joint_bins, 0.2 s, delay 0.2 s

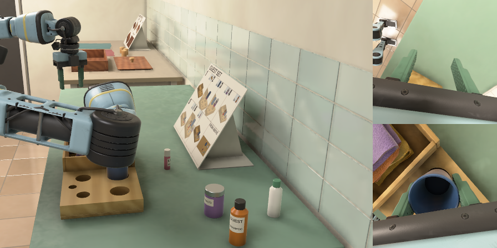R joints 101 49 -84 122 69 -77 38, 464 -164 894, 24 17 -96, 58 -81 1, 60. L joints 127 52 -96 98 -82 93 -44, 518 298 1004, -1 1 -100, 100 0 -1, 61. Torso joints 418. Base. Camera -52 -1186 1391, 56 76 -33, 81 -59 2

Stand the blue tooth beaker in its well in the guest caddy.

126 128 127 128 126 129 128 116 128 128 128 128 128 128 128 142 128 128 128 128
